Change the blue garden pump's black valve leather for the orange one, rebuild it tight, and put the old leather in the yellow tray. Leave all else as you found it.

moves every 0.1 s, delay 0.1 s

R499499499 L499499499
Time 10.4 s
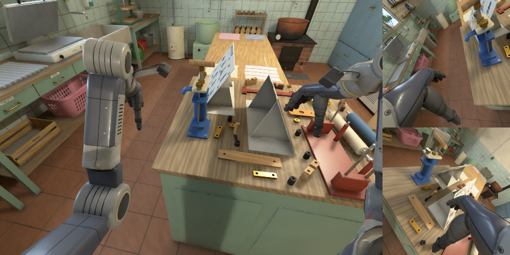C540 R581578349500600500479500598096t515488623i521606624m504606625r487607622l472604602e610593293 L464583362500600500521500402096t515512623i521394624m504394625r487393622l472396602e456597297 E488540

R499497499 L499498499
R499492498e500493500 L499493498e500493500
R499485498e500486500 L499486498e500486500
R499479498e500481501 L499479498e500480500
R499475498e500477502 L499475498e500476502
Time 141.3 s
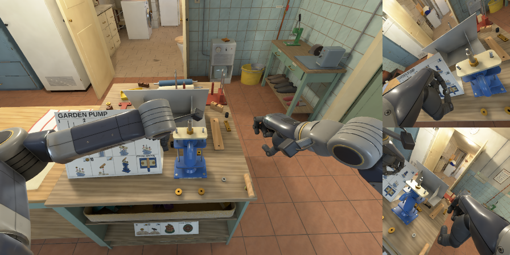C542 R554598339481595525472470591020t517522606i517571608m506543574r490540566l479539560e627588256 L480615348501600501536501407007t518469606i518438608m506455563r490458557l478458551e414574305 E500543

L494551486e494523490
L495551489e495524489
L496551489500500500500e497522490
L497551490e499523490
L497552491e501524490
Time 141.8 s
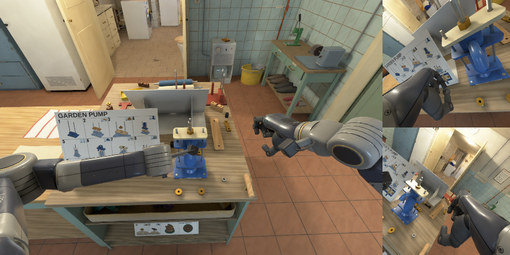C543 R554598339482595525472470591020t517522606i517571608m506543574r490540566l479539560e627588256 L477643342500600500537500407007t518469606i518438608m506455563r490458557l478458551e411586299 E500543

L497553492e502523490
L497550494e504521491
L498545495e506519492
L499536496e506515494
L499528498e505511496
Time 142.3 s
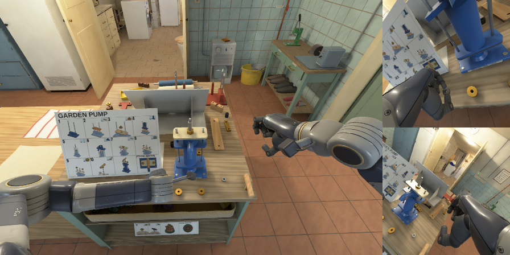C543 R554598339482595525472470591020t517522606i517571608m506543574r490540566l479539560e627588256 L476670339500600500537500407007t518469606i518438608m506455563r490458557l478458551e412599294 E500543

L499522499e505509497
L499518499e504507498
L500515498
L500512499
L500506499
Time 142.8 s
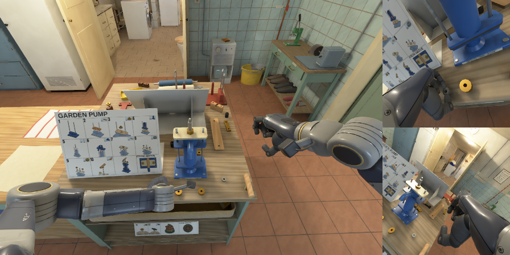C543 R554598339482595525472470591020t517522606i517571608m506543574r490540566l479539560e627588256 L476681338500600500537500407007t518469606i518438608m506455563r490458557l478458551e415603293 E500543

hold
hold
Lt500498499i501505498r500499500
Lt500499499i500502499
Lt500501500i500499500r500501500
Lt500502500i500498500r500501500
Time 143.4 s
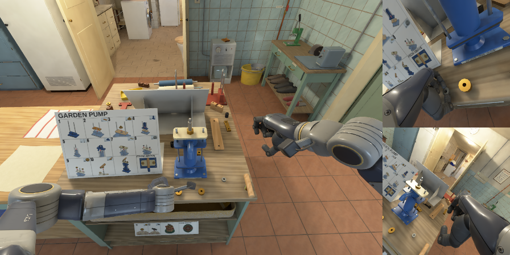C542 R554598339482595525472470591020t517522606i517571608m506543574r490540566l479539560e627588256 L476682339500600500537500407007t518469606i518438608m506455563r490458557l478458551e415604292 E500543

Lt500504501i500497501
Lt500505501i500496500
Lt499509501i499491500m500501504r500501502l500501502
Lt498509501i498490500m500501507r500499504l500501503
Lt498508500i498491500m500502507r500501506l501503504
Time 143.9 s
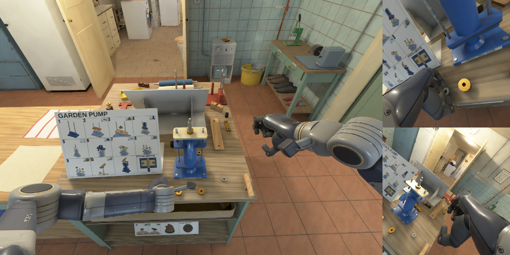C542 R554598339482595525472470591020t517522606i517571608m506543574r490540566l479539560e627588256 L477682338500600500537500407014t518474606i518434607m506455564r490459557l478459552e415604292 E500543

Lt499505500i499494501m500500506r500501503l501501505
Rt500498500i500502500 Li499496501m500500505r500501506l501501505
R490499503498501500500i500503500 L499493499t500498500i500501501m500499503r500500504
R478498509496502500500i500502500 L498482500t500494499i500504499m500500499r500499500l500499500
R466499517495504500500t499495501i499505500 L496471500501501500500i501506499m500500497r500500497l500500497e490486503
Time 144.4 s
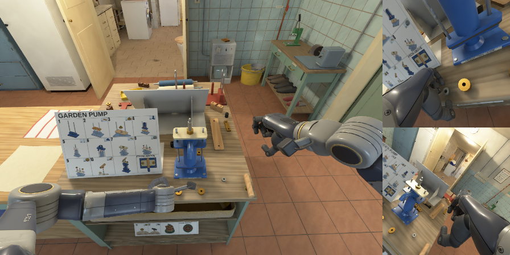C542 R553598340481595524473471592022t517521606i517573608m506543574r490540566l479539560e626588258 L476681338500600500537500407025t516481606i516425608m506457574r490460565l479461559e415604293 E500543

R457500523494506499500t499497500i499501500 L493465499502504499500t500501500i500501500m500500499r499500500l500500499e484481501
R453500526493507499500t498492506i498508506 L489459498504508499500i500500501m500500502r500501502l500501502e476476497
R454500528493507499500t499496503i499503502 L485452497505511499500t500501500i500502500m500500501r500500501l500500501e469471491
R456501527493507500500t499494507i499509509 L483449495506512498500t500501500i500500501m500500502r500500502l500500502e466466486
R457501524493506500500t500495506i500504505 L483449494506512498500t501500500i500499500e466463482
